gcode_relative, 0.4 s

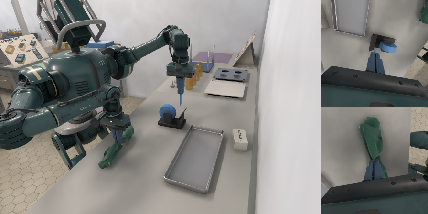R 362 -91 934, 0 0 -100, -96 -26 0, 2. L 459 209 1062, 0 0 -100, -96 -26 0, 2. Base. Camera 933 -485 1440, -57 67 -48, 77 63 -5

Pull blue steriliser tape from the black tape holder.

T1 G91 G1 X0.1 Y-1.0 Z-4.4 A0.0 B0.0 C0.0 S17.4
T2 G91 G1 X0.0 Y0.0 Z0.0 A0.0 B0.0 C0.0 S2.7
